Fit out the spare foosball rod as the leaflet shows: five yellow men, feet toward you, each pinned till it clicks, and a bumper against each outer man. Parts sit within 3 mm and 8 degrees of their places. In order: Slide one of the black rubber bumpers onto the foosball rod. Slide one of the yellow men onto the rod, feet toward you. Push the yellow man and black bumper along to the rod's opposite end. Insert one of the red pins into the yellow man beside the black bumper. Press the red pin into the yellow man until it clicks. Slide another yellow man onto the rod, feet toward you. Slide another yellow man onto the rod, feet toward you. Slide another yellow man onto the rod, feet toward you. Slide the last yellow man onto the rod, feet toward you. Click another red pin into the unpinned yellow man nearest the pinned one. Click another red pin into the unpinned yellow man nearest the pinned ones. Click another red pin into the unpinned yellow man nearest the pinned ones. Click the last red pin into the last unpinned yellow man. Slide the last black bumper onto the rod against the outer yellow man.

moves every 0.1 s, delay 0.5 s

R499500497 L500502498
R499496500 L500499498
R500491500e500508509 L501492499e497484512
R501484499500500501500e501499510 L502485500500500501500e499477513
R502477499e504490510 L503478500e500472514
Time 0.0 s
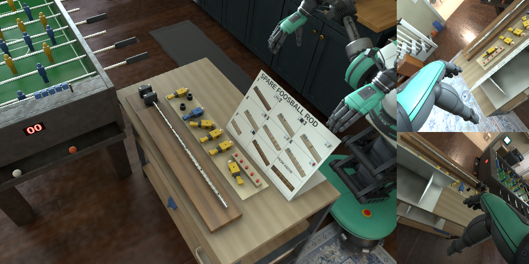C550 R589704530500600500408500462096t515488623i521606624m504606625r487607622l472604602e661697589 L615696424500600500593500537096t515512623i521394624m504394625r487393622l472396602e677701374

R501474500e504486508 L502476499e497472516
R499473499e505485508 L500476498500500500500e496473517
R498477498e505487509 L498480498e496475516
R498480498e505488510 L498482498e497475515
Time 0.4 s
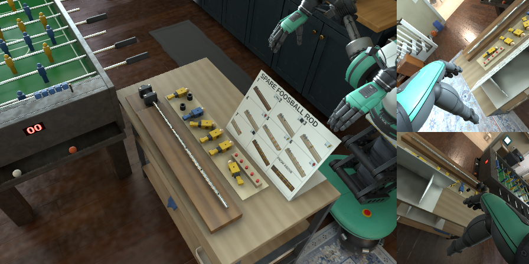C550 R589700530500600500408499462096t515488623i521606624m504606625r487607622l472604602e661694589 L615691424499600499593501538096t515512623i521394624m504394625r487393622l472396602e678697375

R498481499e506488510 L499482498e498475514
R498480499e506488510 L499482498e498475515
R498480498e505489510 L499483498e497476515
R498480498e506488510 L498483498e497475515
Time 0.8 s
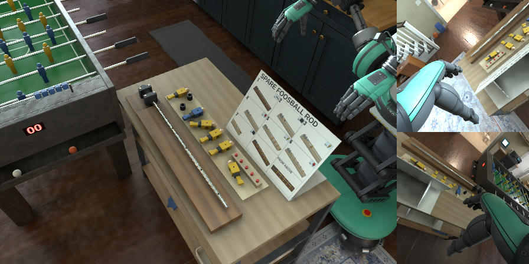C550 R590689530499600500408499462096t515488623i521606624m504606625r487607622l472604602e664681589 L616680424499600499593502538096t515512623i521394624m504394625r487393622l472396602e679688378

R498481498e506489510 L498483498e497476515
R498482498e505490510 L498484498e497476515
R497482498e505490510 L498483497e497476515
R497482498e505489510 L498483497e496476515
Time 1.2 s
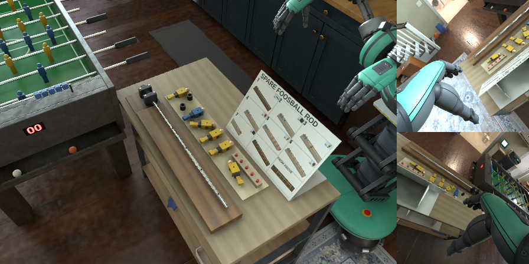C550 R590680530499600500408499462096t515488623i521606624m504606625r487607622l472604602e666669589 L616671424499600499593502538096t515512623i521394624m504394625r487393622l472396602e681680380

R497482498e504489510 L497485497e496477515
R497485498e504491511 L497488498501500499500e497478514
R497491498e503497511 L497493498e496482512
R496497498500500499500e501507511 L497500497
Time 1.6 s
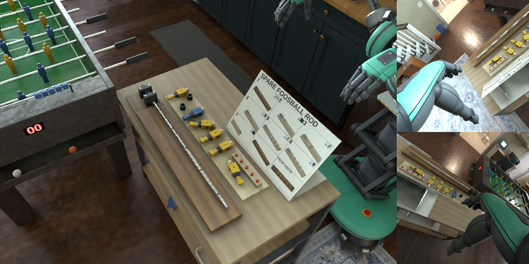C550 R590672530499600500408499462096t515488623i521606624m504606625r487607622l472604602e667657589 L616663424499600499593501538096t515512623i521394624m504394625r487393622l472396602e682673382

Re500515510
hold
hold
R499498499
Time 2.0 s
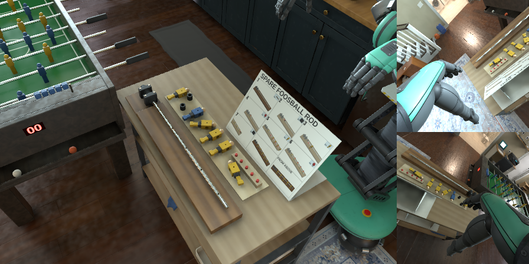C550 R589665530499600500408499462096t515488623i521606624m504606625r487607622l472604602e668647589 L615657424500600500593500538096t515512623i521394624m504394625r487393622l472396602e683667383

R500499499
B500502499
B501505497
B502508495
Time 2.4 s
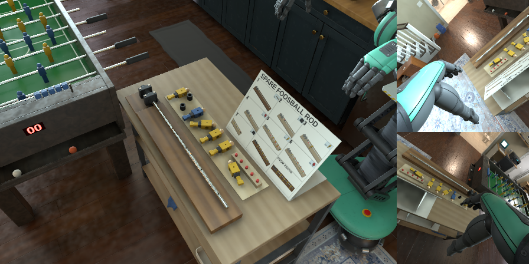C550 R588666530501600500408500462096t515488623i521606624m504606625r487607622l472604602e667648589 L615657424500600500593500538096t515512623i521394624m504394625r487393622l472396602e683667383

B502511493
B502514490
B503518488
B504521487
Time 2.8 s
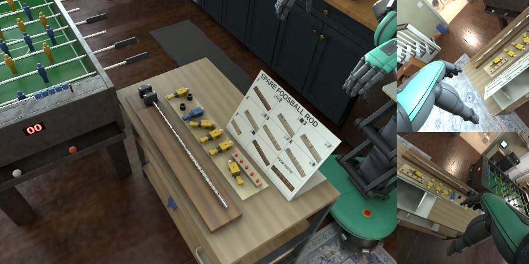C550 R589666530500600500407500462096t515488623i521606624m504606625r487607622l472604602e668648588 L615657424500600500593501537096t515512623i521394624m504394625r487393622l472396602e683667382

B505524484
B506528482
B506531480
B507533478
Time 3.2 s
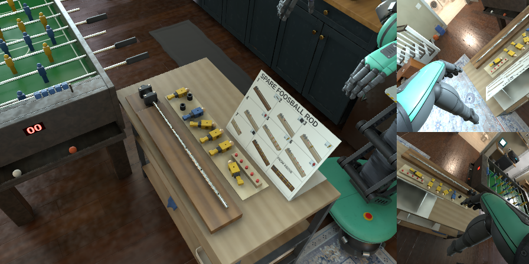C550 R592666528500600500406500465096t515488623i521606624m504606625r487607622l472604602e672648584 L614657421500600500594501535096t515512623i521394624m504394625r487393622l472396602e681667378

L500501498 B507536476
B508540475
B509543473
B510545471
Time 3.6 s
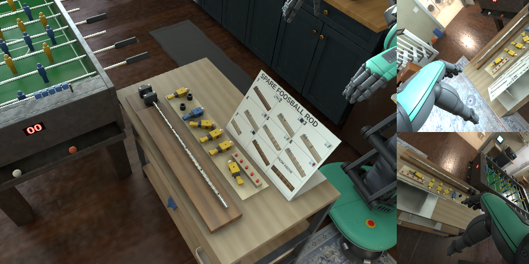C550 R597666522500600500404500470096t515488623i521606624m504606625r487607622l472604602e679648575 L613657414500600500596500529096t515512623i521394624m504394625r487393622l472396602e678667368

B510548469
B510550467
B511552466
B512555464
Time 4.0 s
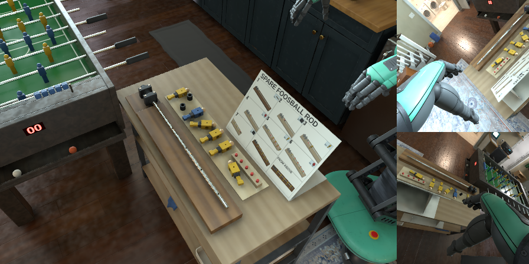C550 R602666516500600499403500477096t515488623i521606624m504606625r487607622l472604602e689648561 L611657407499600500597501522096t515512623i521394624m504394625r487393622l472396602e671667356

B511561463
B511563462
B513561460
B515561458
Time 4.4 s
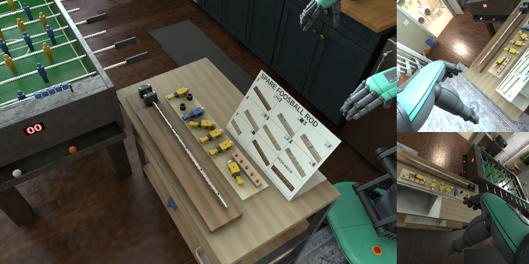C550 R609665506500600500401500487096t515488623i521606624m504606625r487607622l472604602e700648543 L607657397499600500599501513096t515512623i521394624m504394625r487393622l472396602e662667341

B519564456
B517567457
B514568456
B514569455
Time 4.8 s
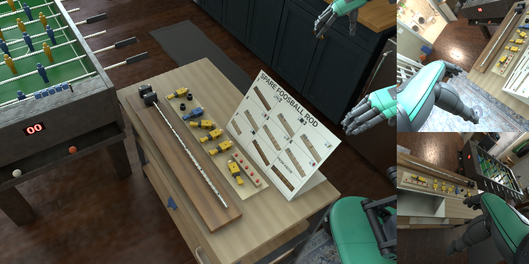C550 R616665492500600500400500498096t515488623i521606624m504606625r487607622l472604602e711649520 L602657383500600501600500501096t515512623i521394624m504394625r487393622l472396602e650666326

B515570454
B516571454
B516572453
B516573452
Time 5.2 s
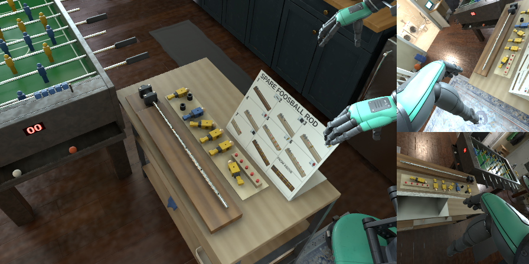C550 R621665478500600500401500511096t515488623i521606624m504606625r487607622l472604602e721652494 L593657373500600500599500488096t515512623i521394624m504394625r487393622l472396602e633665307

B517574452
B517575452
B517575451
B517575451
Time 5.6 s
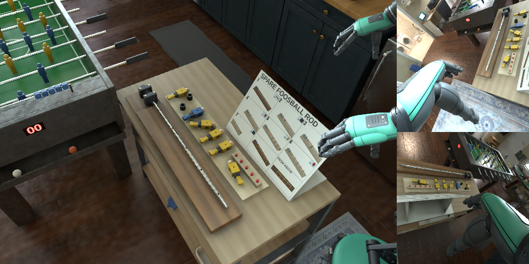C550 R625665462500600499403501525096t515488623i521606624m504606625r487607622l472604602e726651463 L582657362500600500597500474096t515512623i521394624m504394625r487393622l472396602e613665291

B517575451
B517575451
B517575451
B517575451
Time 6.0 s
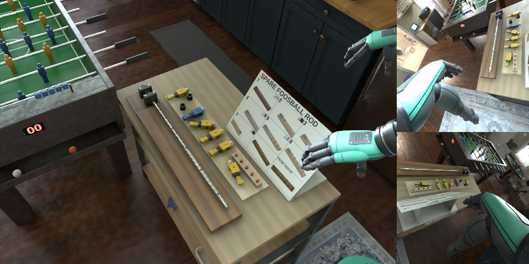C550 R628664442500600500409500541096t515488623i521606624m504606625r487607622l472604602e727651431 L569656350500600500591500459096t515512623i521394624m504394625r487393622l472396602e590665277

B517574452
B516573452
B516573452
B516572453
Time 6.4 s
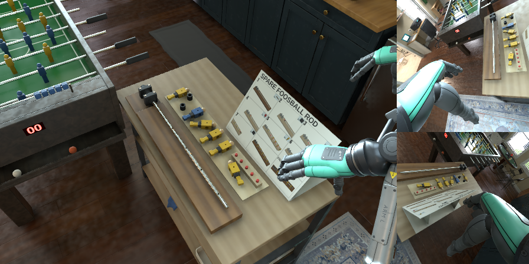C550 R627664426500600500415500552096t515488623i521606624m504606625r487607622l472604602e723651398 L557656342500600500585500447096t515512623i521394624m504394625r487393622l472396602e565665266

B516570454
B515569455
B515569456
B515567457
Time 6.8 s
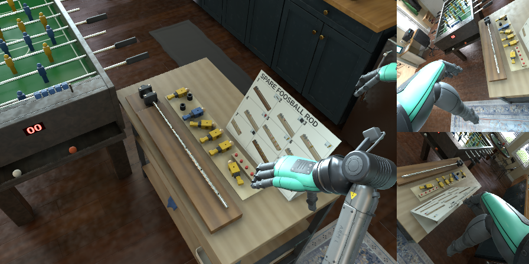C550 R623664409500600500423500564096t515488623i521606624m504606625r487607622l472604602e715651367 L542656336500600500576500435096t515512623i521394624m504394625r487393622l472396602e539665260

B515565458
B514563459
B513561460
B513559461
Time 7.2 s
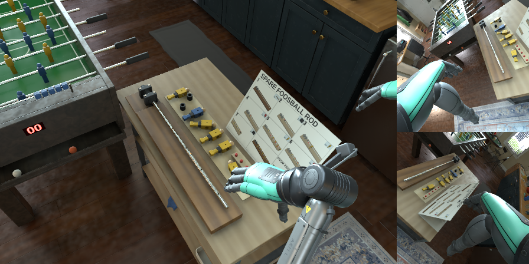C550 R618664393500600500433500574096t515488623i521606624m504606625r487607622l472604602e703651339 L527656332500600500567500426096t515512623i521394624m504394625r487393622l472396602e514665257

B512557463
B511555464
B511553466
B511551467
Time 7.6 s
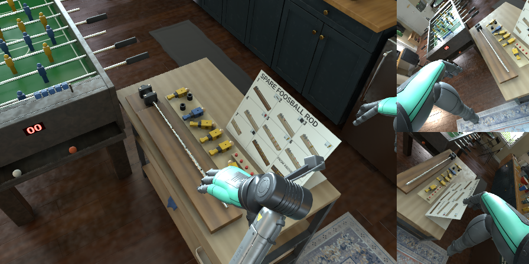C550 R611664379500600500443500582096t515488623i521606624m504606625r487607622l472604602e689651315 L513656330500600500557500418096t515512623i521394624m504394625r487393622l472396602e491665257

B510548469
B509545471
B509542473
B508540474
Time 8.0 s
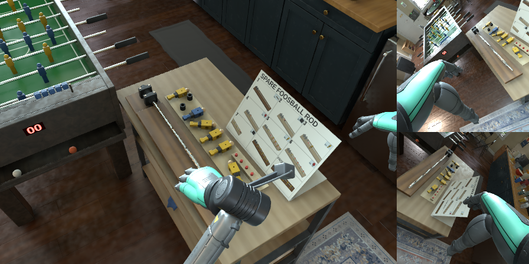C550 R604664368500600500452500588096t515488623i521606624m504606625r487607622l472604602e674651296 L501656330500600500548500412096t515512623i521394624m504394625r487393622l472396602e471665260

B508537476
B507534478
B506530480
B505527482
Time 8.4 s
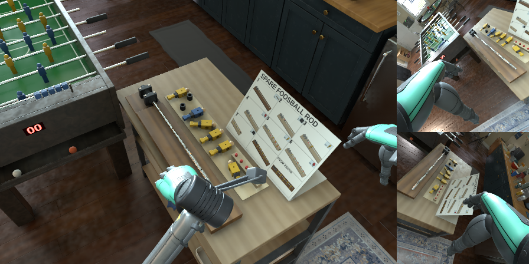C550 R597664360500600500460500592096t515488623i521606624m504606625r487607622l472604602e660651282 L491656331500600500540500408096t515512623i521394624m504394625r487393622l472396602e455665264

B505524484
B504522486
B503518488
B503515491
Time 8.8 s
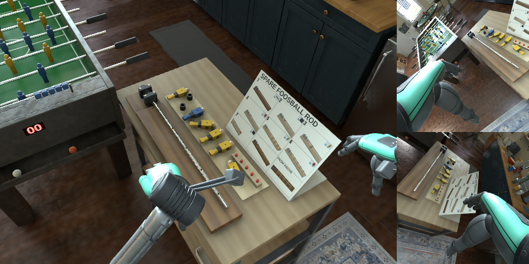C550 R591664354500600500466500594096t515488623i521606624m504606625r487607622l472604602e649651271 L484656332500600500533500406096t515512623i521394624m504394625r487393622l472396602e443665268

B502512493
B501508495
B501504497
hold
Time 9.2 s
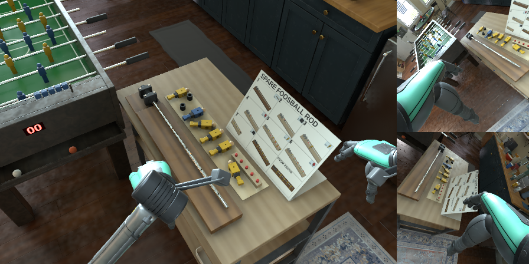C550 R587664350500600500470500595096t515488623i521606624m504606625r487607622l472604602e642651265 L479656333500600500529500404096t515512623i521394624m504394625r487393622l472396602e436665270

hold
hold
hold
R500501499 L500501499
